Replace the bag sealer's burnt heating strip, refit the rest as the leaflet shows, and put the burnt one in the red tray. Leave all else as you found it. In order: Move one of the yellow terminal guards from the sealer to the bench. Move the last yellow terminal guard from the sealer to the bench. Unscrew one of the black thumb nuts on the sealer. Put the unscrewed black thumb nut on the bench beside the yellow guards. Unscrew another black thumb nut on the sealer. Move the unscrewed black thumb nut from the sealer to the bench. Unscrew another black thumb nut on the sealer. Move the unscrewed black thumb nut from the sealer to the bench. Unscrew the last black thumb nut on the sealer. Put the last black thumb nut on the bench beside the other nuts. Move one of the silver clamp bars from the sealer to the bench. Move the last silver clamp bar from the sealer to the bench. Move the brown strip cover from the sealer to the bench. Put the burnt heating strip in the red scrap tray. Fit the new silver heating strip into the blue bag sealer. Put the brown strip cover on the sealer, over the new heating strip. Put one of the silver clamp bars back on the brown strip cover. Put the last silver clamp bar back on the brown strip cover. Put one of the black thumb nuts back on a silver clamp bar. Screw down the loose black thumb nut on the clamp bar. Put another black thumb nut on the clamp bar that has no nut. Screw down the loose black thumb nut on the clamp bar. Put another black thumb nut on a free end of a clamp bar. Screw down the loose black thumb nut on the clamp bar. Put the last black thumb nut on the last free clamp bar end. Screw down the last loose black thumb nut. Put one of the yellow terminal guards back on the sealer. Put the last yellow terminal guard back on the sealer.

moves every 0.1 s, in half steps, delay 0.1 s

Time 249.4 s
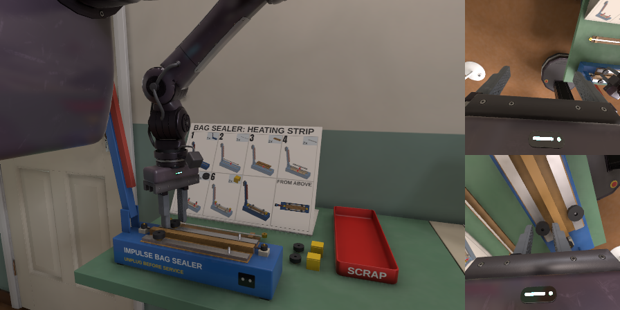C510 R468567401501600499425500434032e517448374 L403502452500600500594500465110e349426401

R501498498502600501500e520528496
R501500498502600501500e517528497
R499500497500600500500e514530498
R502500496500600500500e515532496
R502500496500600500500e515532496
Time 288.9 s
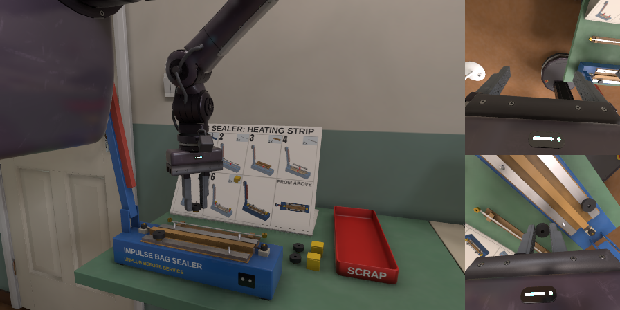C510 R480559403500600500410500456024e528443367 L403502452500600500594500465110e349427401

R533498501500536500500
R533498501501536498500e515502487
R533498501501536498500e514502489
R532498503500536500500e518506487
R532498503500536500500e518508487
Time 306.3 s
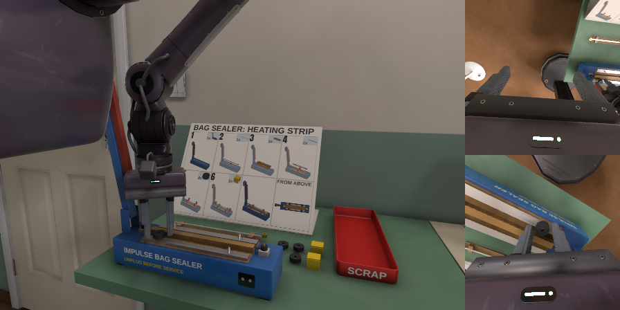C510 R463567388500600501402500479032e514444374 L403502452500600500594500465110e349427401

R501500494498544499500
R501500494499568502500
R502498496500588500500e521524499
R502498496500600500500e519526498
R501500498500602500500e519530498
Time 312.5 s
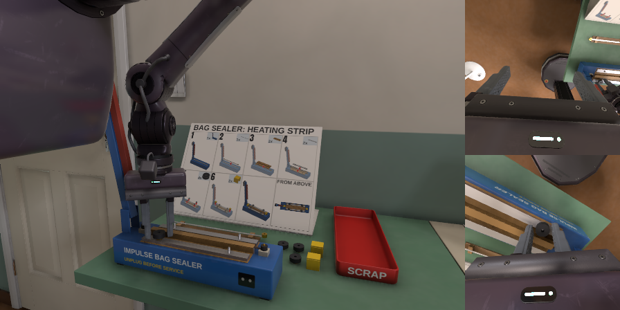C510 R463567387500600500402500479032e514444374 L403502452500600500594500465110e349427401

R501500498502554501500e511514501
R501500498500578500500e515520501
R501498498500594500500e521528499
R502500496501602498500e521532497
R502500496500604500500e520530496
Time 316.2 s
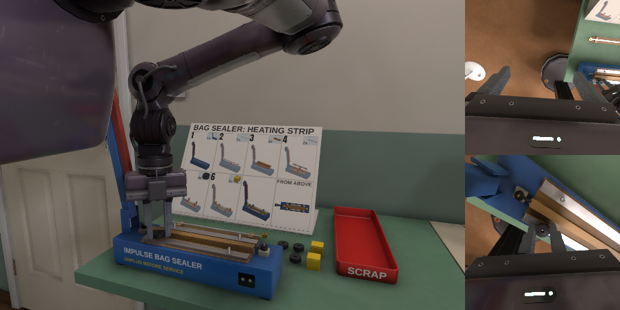C510 R463567387500600500593500535023e528469371 L404502452500600500594500465110e349427401

R499498497500398500500e488468507
R500498500500396500500e488472505
R500498500500396500500e491474505
R500498500500396500500e488472505
R500498500500398500500e487470505
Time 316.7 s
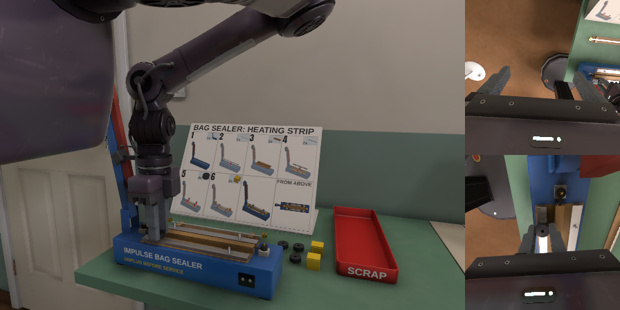C510 R463567387501600500522500598023e525462372 L404502452500600500594500465110e349427401

R500498500500398500500e485472504
R500498500499396502500e486472502
R500498500499396502500e483470503
R500498500502398501500e482472505
R500498500502398501500e480472504
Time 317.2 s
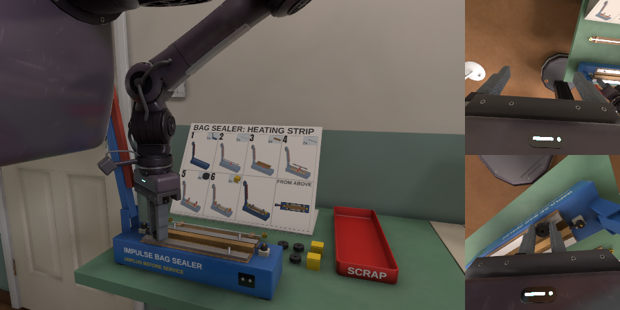C510 R463567387500600499430501571023e520453374 L404502452500600500594500465110e349428401

R500498500502396501500e479472501
R500498500502400501500e478472500
R500498500502416501500
R499498502502434501500
R499498502502462501500
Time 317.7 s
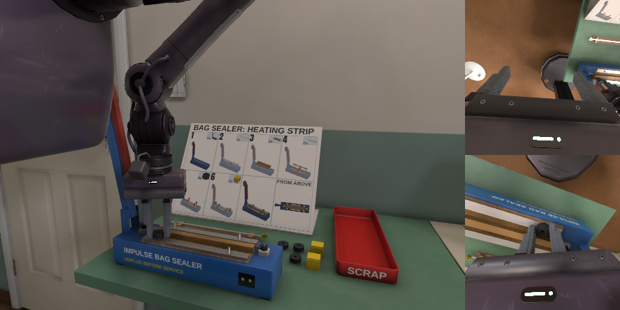C510 R463567387500600500401500490023e515446374 L403502452500600500594500465110e349427401

hold
hold
R501500498500500500500
hold
hold
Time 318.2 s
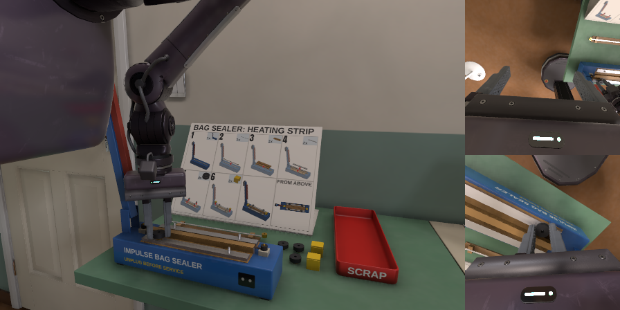C510 R463567387500600500402500478023e513444374 L403502452500600500594500465110e349427401

hold
R501498498500500500500
hold
hold
hold
R501498498500500500514
R501498498500500500509
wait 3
R502500496
hold
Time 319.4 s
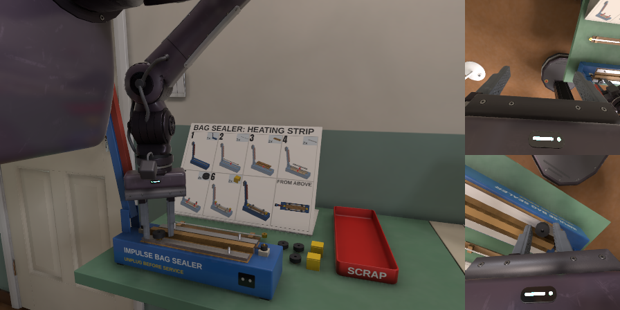C510 R463567387500600500402500478035e514444374 L403502452500600500594500465110e349427401

R501500498502518501500
R500498500502546501500
R500498500500570500500
R501500498500590500500e518526500
R501500498500600500500e519528498
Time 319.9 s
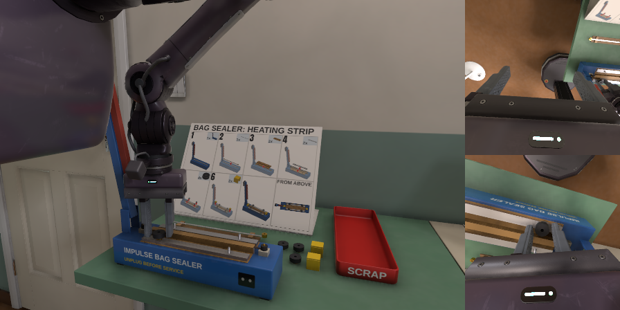C510 R463567388500600500400500502032e516447374 L403502452500600500594500465110e349427401

R501500498500604500500e521530499
R502500496500604500500e519532498
R500498496500602500500e517530497
R499498497500602500500e517530497
R501498498500604500500e515530496
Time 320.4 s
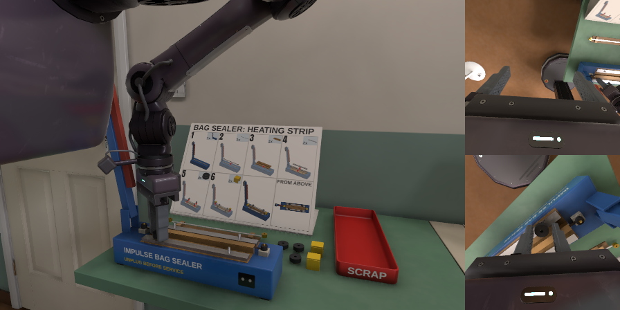C510 R463567388500600500454500589032e522455373 L403502452500600500594500465110e349427401

R502500496500604500500e513530495
R501500498500604500500e513530495
R501500498500604500500e511526496
R502500496500602500500
R501498498500602500500
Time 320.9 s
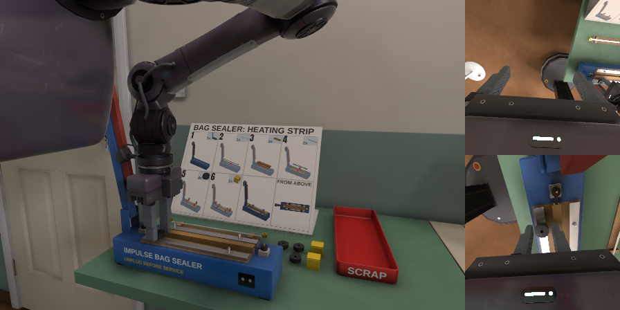C510 R463567388500600500550500586032e526463372 L403502452500600500594500465110e349427401

R501498498500604500500
R501500498500592500500e506520496
R502500496500574500500
R499498497500548500500
R499498497500520500500
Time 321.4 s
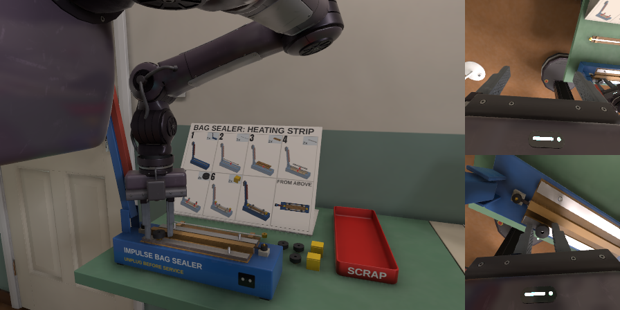C510 R463567388500600500599500515032e529470371 L403502452500600500594500465110e349428401

hold
hold
R501500498500500500496
hold
hold
R502498496
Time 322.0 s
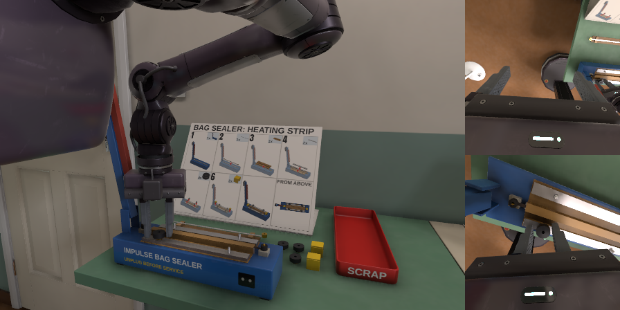C510 R463567388500600500600500506032e529470371 L403502452500600500594500465110e349427401

R502498496500498500496
hold
R499498497500500500496
hold
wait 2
R499498497502474501500
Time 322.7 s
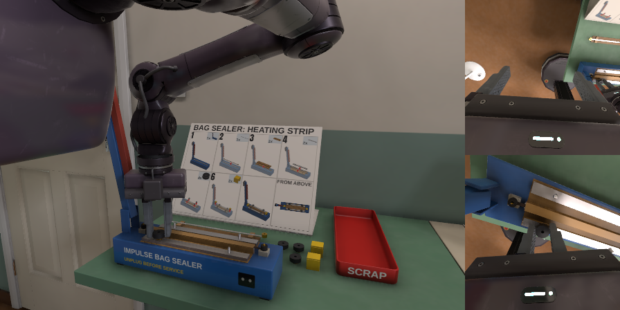C510 R463567388500600499600500507023e529470371 L404502452500600500594500465110e349427401

R499498497502444501500
R501500498500420500500e493478505
R501500498500406500496e488472507
R501500498500400500500e488474507
R501500498500396500500e488478505
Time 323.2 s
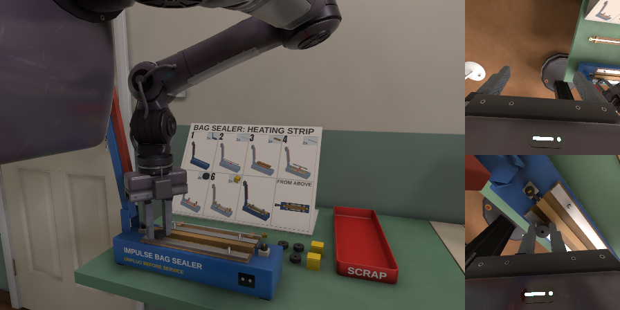C510 R463567388500600500580500560023e527466371 L403502452500600500594500465110e349427401

R503500499500396500500e488476505
R503500499500396500500e487476505
R503500499500398500500e484472505
R502500501502398501500e485472504
R502500501502396501500e484472505
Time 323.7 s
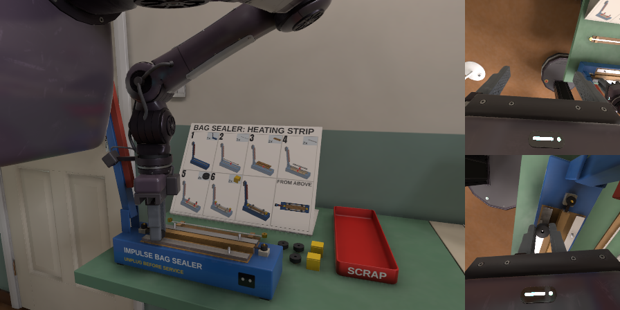C510 R463567387500600499503501600023e524459373 L403502452500600500594500465110e349428401

R502500501502396501500e482472505
R503500504502398501500
R503500504502398501500
R501500503502396501500
R501500503502398501500e474470503
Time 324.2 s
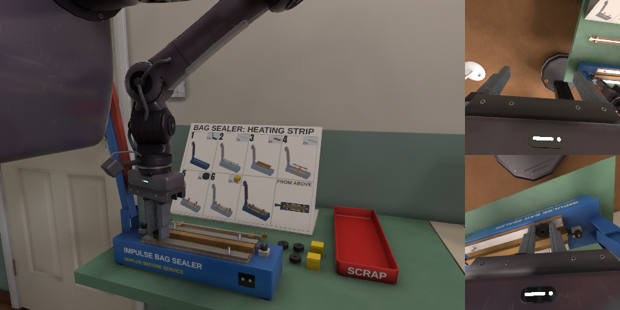C510 R463567387500600499412501548023e519451374 L403502451500600500594500465110e349427401

R500500504502414501500e477472502
R500500504502436501500e484482501
R500500504502464501500
hold
hold
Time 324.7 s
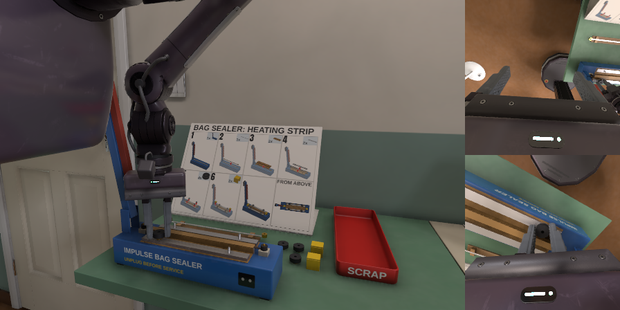C510 R463567387500600499402500482023e514445374 L403502452500600500594500465110e349427401

R501500498500500500500
hold
hold
hold
R502498496500500500500
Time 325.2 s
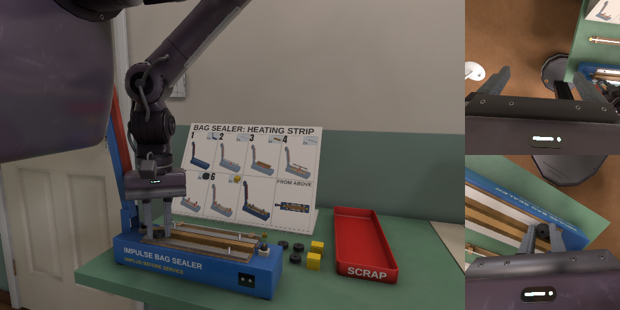C510 R463567387500600499402500479023e514445374 L403502452500600500594500465110e349427401

hold
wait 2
R501498498500500500515
R501498498500500500509
hold
hold
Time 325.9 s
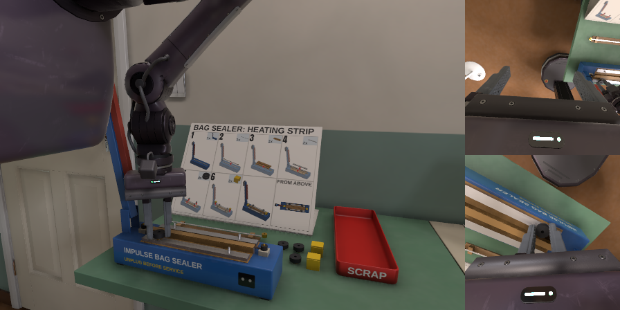C510 R463567387500600499402500478030e514445374 L403502452500600500594500465110e349427401

hold
R502500496
hold
R500500500502518501500
R498500504504546502500
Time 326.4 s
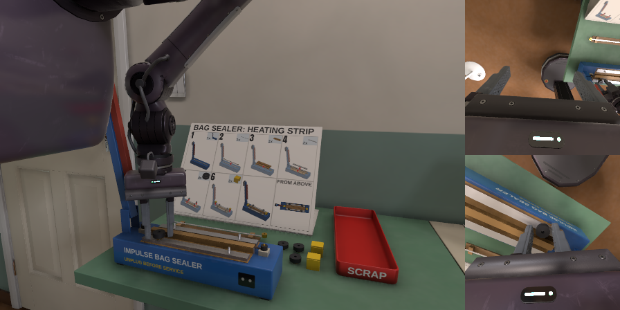C510 R463567387500600499402500481032e514445374 L403502452500600500594500465110e349427401

R499500502503570499500
R500500500500590500500e515526501
R501500498500600500500e519528498
R501498498500602500500e519530498
R501498498500604500500e519530498
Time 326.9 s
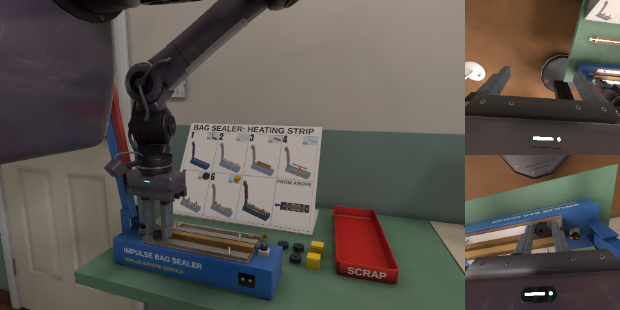C510 R463567388500600500412500547032e519451374 L403502452500600500594500465110e349427401

R499500497500604500500e516530499
R499500497500604500500e515532496
R501498498501602498500e515530496
R501498498501602498500e515530496
R501498498500604500500e513528495
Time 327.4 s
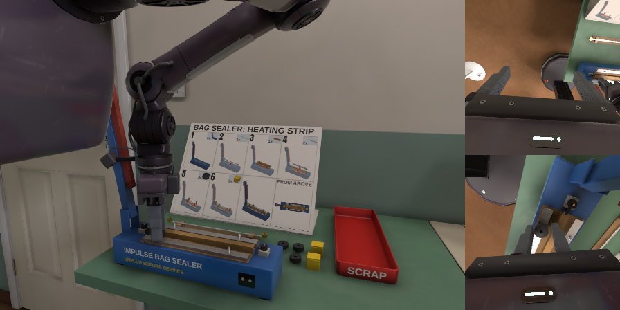C510 R463567388500600500502500600032e524459373 L403502452500600500594500465110e349427401

R499500497500604500500e511528496
R501500498500602500500e512526495
R501500498500602500500e512528495
R499498497500604500500e509528495
R499498497500592500500e506520496
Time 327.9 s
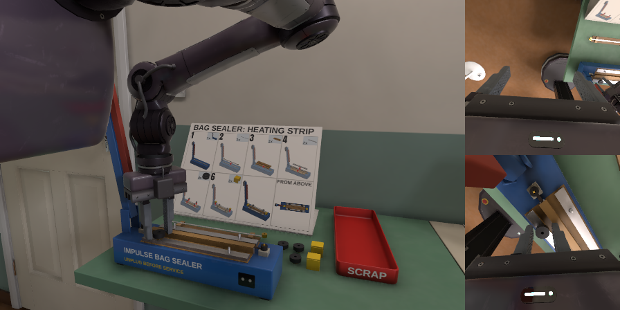C510 R463567388500600500580500560032e527467372 L403502452500600500594500465110e349427401

R502500496500574500500e506516496
R501498498502548501500
R502498496500520500500
hold
R499500497
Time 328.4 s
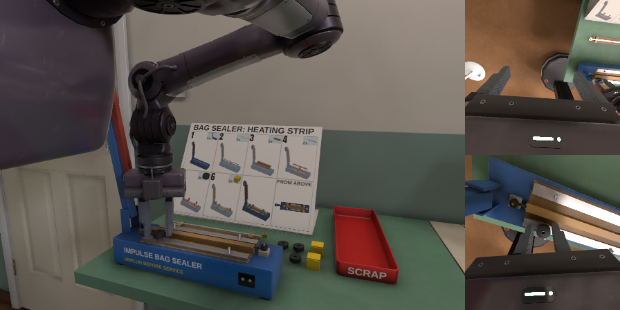C510 R463567388500600500600500506032e528470371 L403502452500600500594500465110e349428401

hold
R502500496
R503500495500500500496
hold
hold
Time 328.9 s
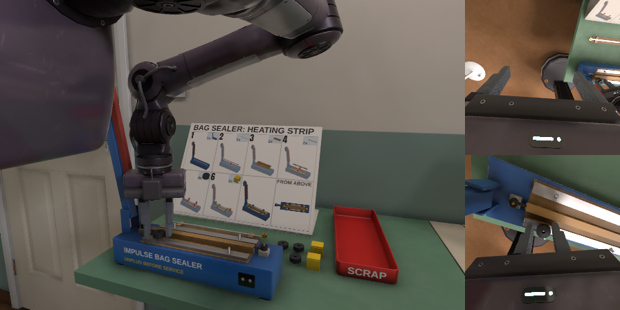C510 R463567388500600499600500506032e528470371 L403502452500600500594500465110e349428401

R500498496
hold
R501498498502500501496
hold
R499498497500500500496
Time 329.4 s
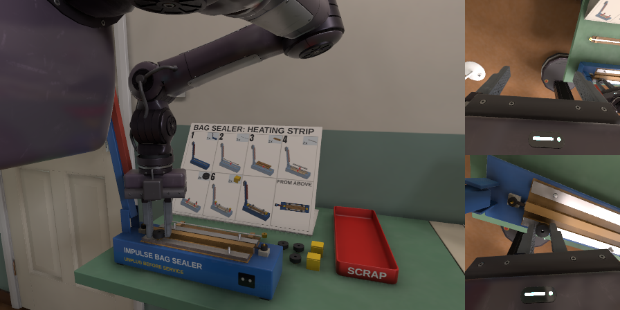C510 R463567387500600500600500506024e529470370 L404502452500600500594500465110e349428401

hold
hold
hold
hold
R498500499500472500506
R496500498500444500500
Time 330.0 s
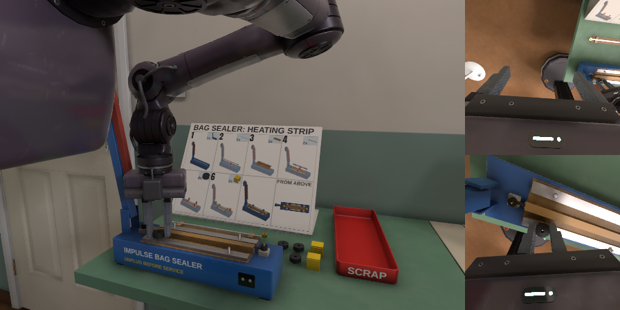C510 R463567387500600500600500506023e529470371 L404502452500600500594500465110e349428401

R497498496502420501500
R497498496501404503500e494472504
R499498497499398502506
R499500497500396500500
R499498497500396500500
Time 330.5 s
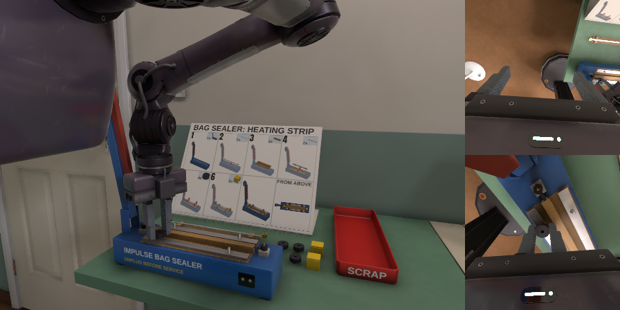C510 R463567387500600500567500574023e527465372 L404502452500600500594500465110e349427401

R499498497500396500500e484472505
R499498497500396500500e482468505
R500498500500396500500e484470505 Le509496500
R500500500500396500500e484472505
R500500500500396500500e482472505
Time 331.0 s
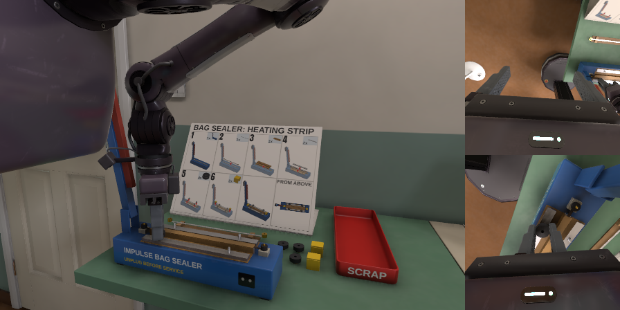C510 R463567387500600500473500596023e523457373 L403502452500600500594500465110e350428401

R500500500500396500500e483472503
R500500500502398501500e481472502
R499500502502398501500e481472502
R499500502500400500500e479474501
R499500502500414500500e481478502
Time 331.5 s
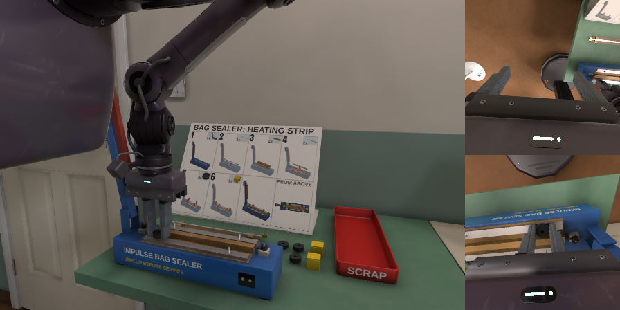C510 R463567387500600500408500539023e517449374 L404502452500600500594500465110e350427401

R499500502502434501500e486482502
R499500502502464501500
hold
hold
R497500501502500501500
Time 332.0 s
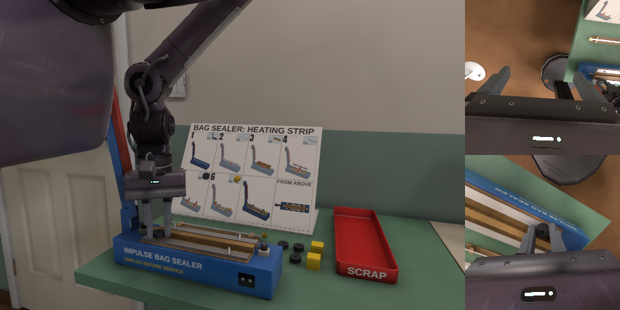C510 R463567387501600500402501480023e514445374 L404502452500600500594500465110e350427401

R501500498500500500500
hold
hold
hold
R501498498500500500500
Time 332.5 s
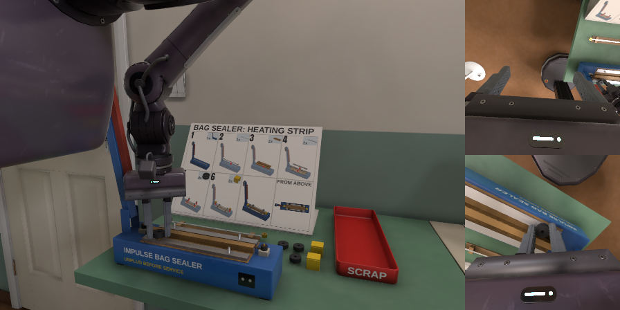C510 R463567387501600500402501479023e514445374 L403502452500600500594500465110e350427401

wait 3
R501498498500500500514
R501498498500500500509
hold
hold
R502500496
hold
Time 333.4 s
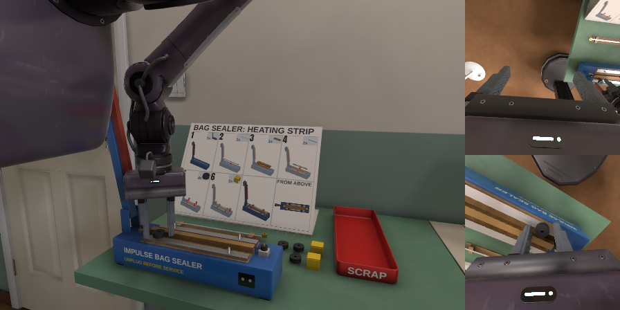C510 R463567387501600499402500479037e514445374 L403502452500600500594500465110e350427401

hold
R501500498502518501500
R498500499502544501500
R497500501502568501500
R500498500500590500500e518526500
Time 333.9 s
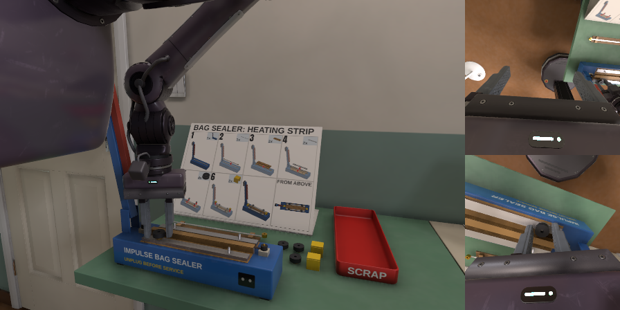C510 R463567387500600500400500502032e516447374 L403502452500600500594500465110e350427401

R501498498500600500500e519526498
R501500498500602500500e519530498
R501500498500604500500e519530498
R501498498500604500500e517530497
R501498498500604500500e517530497
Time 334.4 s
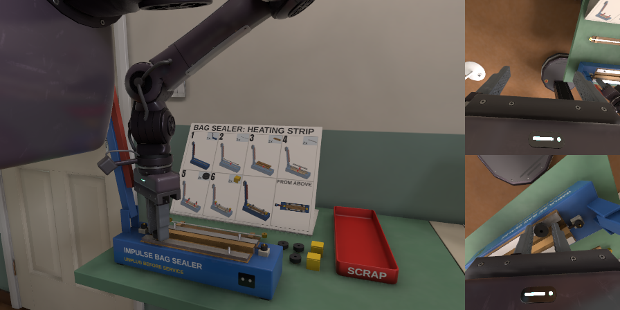C510 R463567388500600500445500584032e521454373 L403502452500600500594500465110e350427401

R501500498500602500500e515530496
R502500496500602500500e513528495
R502500496500602500500e511528496
R501498498500604500500e511528496
R501500498500604500500e511526496
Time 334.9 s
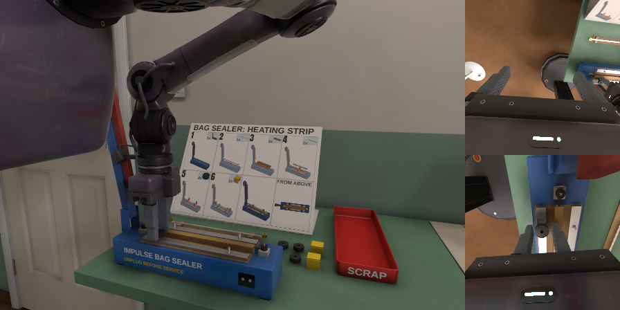C510 R463567388500600500531500595032e525462372 L403502452500600500594500465110e350427401

R501500498500602500500
R501498498500602500500
R502500496501592498500
R501498498501574498500
R501498498500548500500e503504499
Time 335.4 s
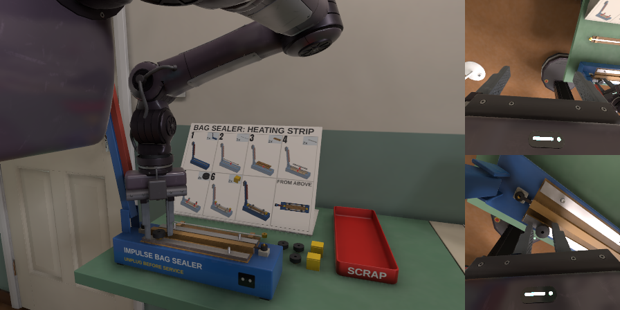C510 R463567388500600500598500522032e528470371 L403502452500600500594500465110e349426401

R501500498500520500500e503500499
Re500502500
hold
hold
hold
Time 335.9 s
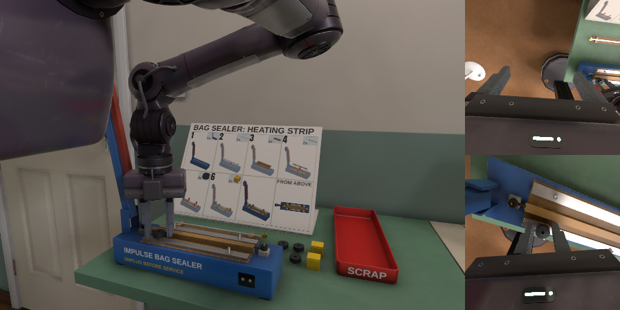C510 R463567388500600500600500507032e528471371 L403502452500600500594500465110e349426401

R503498495
R504498493502500501496
hold
hold
hold
R501498498500500500496
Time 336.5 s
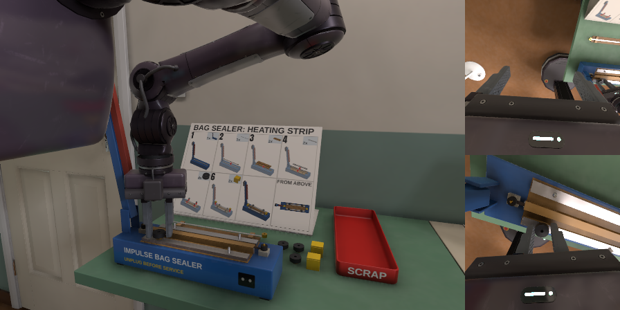C510 R464567387500600500600500507028e529471370 L403502452500600500594500465110e349426401

hold
R502498496500500500496
hold
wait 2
R502498496500474500500
R502498496500444500500
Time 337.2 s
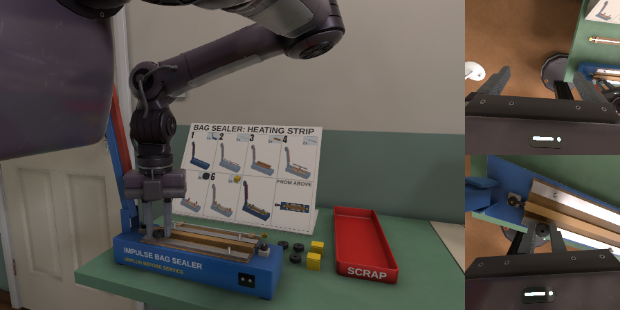C510 R463567387500600500600500510023e529471370 L403502452500600500594500465110e349426401

R504500497500420500500
R504500497500404500496e490474506
R501500498500398500500e487468509
R501500498500398500500
R501500498500398500500
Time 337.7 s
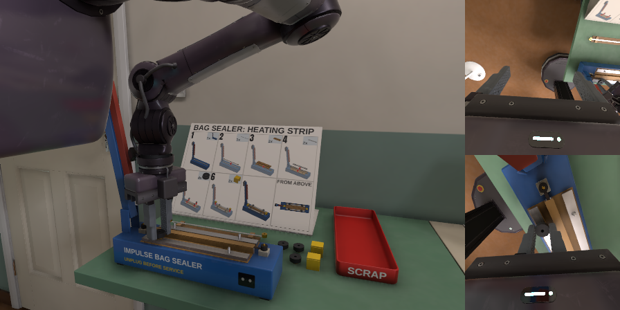C510 R463567387500600500559500581023e527465371 L403502452500600500594500465110e349426401

R501500498500396500500
R501500498500396500500e484470505
R501500498500396500500e481468506
R501500498502396501500e482472505
R501500498502398501500
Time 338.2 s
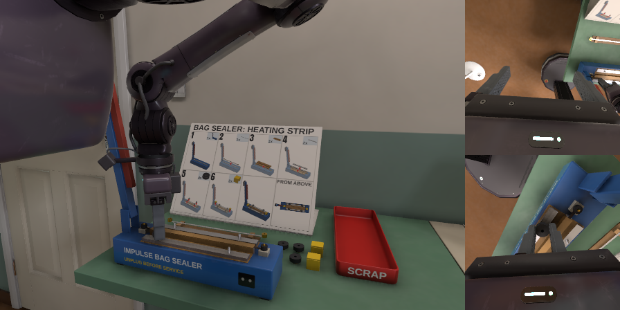C510 R463567387500600499463501593023e524458373 L403502452500600500594500465110e349427401

R502500496502396501500
R502500496500396500500
R502500496500398500500e478470505
R502500496500400500500e476468504
R504500497500414500500e479474503
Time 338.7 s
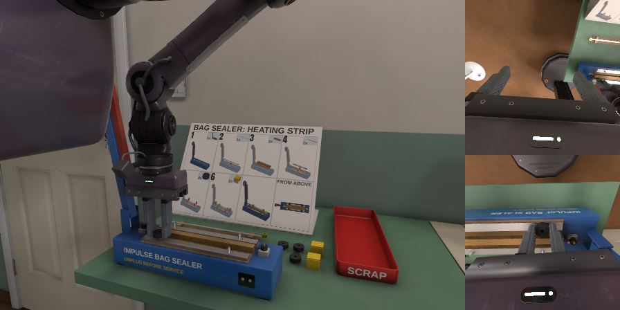C510 R463567387500600500404500529023e519450374 L403502452500600500594500465110e349426401

R504500497500434500500
R504500497500464500500
R504500497500488500500
hold
hold
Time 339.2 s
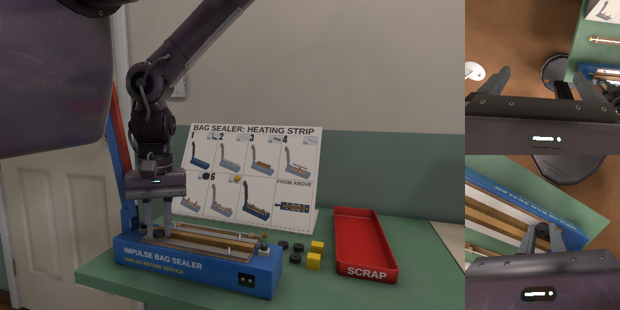C510 R463567387500600500402500479023e515445374 L403502452500600500594500465110e349426401

R501498498500500500500
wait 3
R502498496500500500515
R502498496500500500509
hold
hold
R501500498500502500500
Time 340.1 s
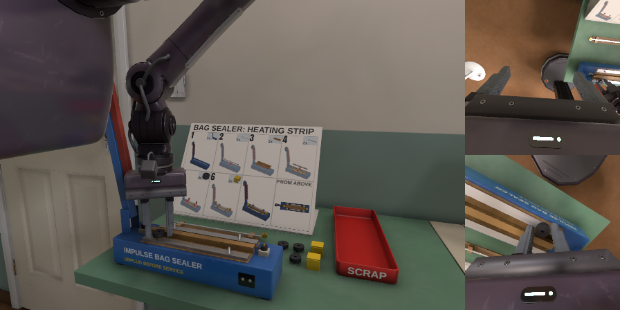C510 R463567387500600499402500478037e515445374 L403502452500600500594500465110e349426401

R501500498502524501500
R501500498502550501500
R501500498500574500500
R501498498500592500500e516526499
R501498498500602500500e516526499
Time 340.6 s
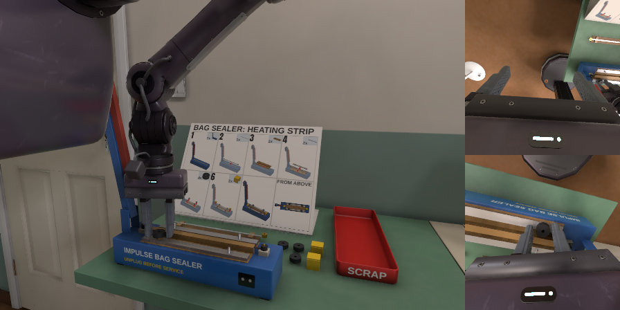C510 R463567387500600500401500514032e518449374 L403502452500600500594500465110e349426401

R501500498500604500500e517530497
R501500498500604500500e517532497
R502498496500604500500e515530496
R502498496500602500500
R502500496500602500500
